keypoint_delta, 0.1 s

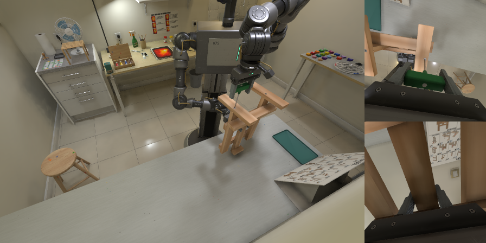R 344 725 633, 49 -1 -87, 87 0 49, 48. L 240 435 577, -2 100 2, -90 -1 -43, 75. Base. Camera 975, -1 73 69, 100 2 0

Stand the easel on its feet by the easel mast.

R499504500510501506492502497 L500502500509501503493500493 B500500500
